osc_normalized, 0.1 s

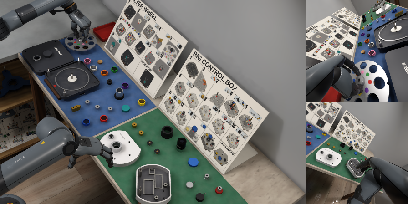R 465 -317 1073, 0 0 -100, 100 0 0, 96, tips 17 -13 122, 29 106 123, 6 107 125, -18 107 121. L 636 522 912, 0 0 -100, -70 71 0, 11, tips 15 -28 123, 25 -65 124, 6 -45 64, -14 -42 56. Base. Camera 291 -1117 2180, 30 64 -71, 93 -35 8

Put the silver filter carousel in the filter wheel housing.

[0.000, 0.000, 0.000, 0.000, 0.000, 0.000, -1.00, 0.000, 0.000, 0.000, 0.000, 0.000, 0.000, 0.000, 0.000, 0.000, 0.000, 0.000, 0.000, -0.004, 0.000, 0.070, 0.000, 0.000, 0.000, 1.00, 0.000, 0.000, 0.000, 0.000, 0.000, 0.000, 0.000, 0.000, 0.000, 0.000, 0.000, 0.000, 0.000, 0.000, 0.000]
